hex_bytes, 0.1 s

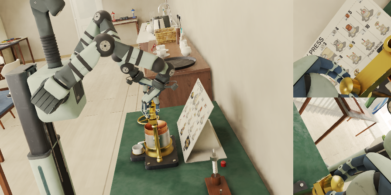R -53 496 1134, 0 100 0, -96 0 -29, 25, tips 12 19 105, 20 57 106, 6 57 106, -9 34 55. L -48 498 1335, 0 100 0, -100 0 -4, 24, tips 13 -20 105, 20 -57 106, 6 -56 106, -9 -34 55. Base. Camera 759, -5 34 94, 99 15 0

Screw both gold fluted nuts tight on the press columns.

8008008007FD805A59EBD80B8627D88017D77E78017CB7E88008057DC8037FF80C8047FFA59EA980D79B7DB7FE8347E87F38367E88008007E6800800800
